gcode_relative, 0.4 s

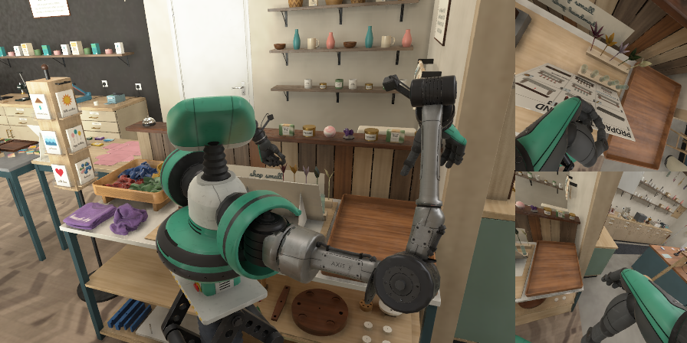R 362 -343 605, -1 26 -97, 100 0 -1, 96, tips 15 -12 123, 21 106 124, 4 106 125, -13 107 122, -28 104 102. L 492 365 347, 35 -81 -48, -21 -56 80, 0, tips 17 -40 108, 19 -51 110, 7 -44 64, -10 -43 56, -22 -42 51. Base. Camera -322 -779 924, 47 79 -40, 85 -53 -5

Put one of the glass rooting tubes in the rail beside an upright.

T2 G91 G1 X0.0 Y0.0 Z0.0 A0.0 B0.0 C0.0 S94.8
T2 M100 (thumb) -2.6 46.6 11.7
T2 M100 (index) 4.8 -46.4 8.4
T2 M100 (middle) -0.5 -61.6 51.4
T2 M100 (ring) 0.6 2.9 9.3
T2 M100 (little) 0.8 2.7 6.5
